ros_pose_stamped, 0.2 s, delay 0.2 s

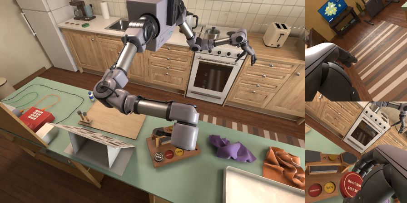R 379 -491 312, 0 0 -100, -8 100 0, 48, tips 15 14 124, 23 77 126, 5 77 126, -12 42 56, -28 40 51. L 592 424 256, 0 0 -100, -100 0 0, 96, tips 15 12 123, 26 -105 124, 5 -106 125, -16 -106 122, -40 -102 103. Base. Camera 428 -836 892, -33 61 -72, 89 46 -1
right_pose: {position: {x: 0.3790, y: -0.4911, z: 0.3117}, orientation: {x: -0.039, y: 0.999, z: 0.001, w: 0.001}}
right_gripper: {position: 0.0483}
right_thumb: {thumb_x: 0.0149, thumb_y: 0.0135, thumb_z: 0.1242}
right_index: {index_x: 0.0232, index_y: 0.0768, index_z: 0.1255}
right_middle: {middle_x: 0.0050, middle_y: 0.0769, middle_z: 0.1255}
right_ring: {ring_x: -0.0117, ring_y: 0.0421, ring_z: 0.0557}
right_little: {little_x: -0.0276, little_y: 0.0397, little_z: 0.0514}
left_pose: {position: {x: 0.5921, y: 0.4245, z: 0.2559}, orientation: {x: 0.707, y: -0.707, z: 0.001, w: 0.000}}
left_gripper: {position: 0.0960}
left_thumb: {thumb_x: 0.0150, thumb_y: 0.0120, thumb_z: 0.1231}
left_index: {index_x: 0.0259, index_y: -0.1054, index_z: 0.1244}
left_middle: {middle_x: 0.0050, middle_y: -0.1062, middle_z: 0.1253}
left_ring: {ring_x: -0.0161, ring_y: -0.1063, ring_z: 0.1217}
left_little: {little_x: -0.0397, little_y: -0.1020, little_z: 0.1032}
base: {forward: 0.0000, left: 0.0000, turn_left: 0.000}

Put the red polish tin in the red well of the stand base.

right_pose: {position: {x: 0.3728, y: -0.4870, z: 0.2822}, orientation: {x: -0.039, y: 0.999, z: 0.001, w: 0.002}}
right_gripper: {position: 0.0334}
right_thumb: {thumb_x: 0.0161, thumb_y: 0.0337, thumb_z: 0.1212}
right_index: {index_x: 0.0223, index_y: 0.0668, index_z: 0.1242}
right_middle: {middle_x: 0.0050, middle_y: 0.0666, middle_z: 0.1231}
right_ring: {ring_x: -0.0116, ring_y: 0.0421, ring_z: 0.0556}
right_little: {little_x: -0.0274, little_y: 0.0397, little_z: 0.0513}
left_pose: {position: {x: 0.5921, y: 0.4246, z: 0.2561}, orientation: {x: 0.707, y: -0.707, z: 0.001, w: 0.000}}
base: {forward: 0.0003, left: 0.0000, turn_left: 0.001}
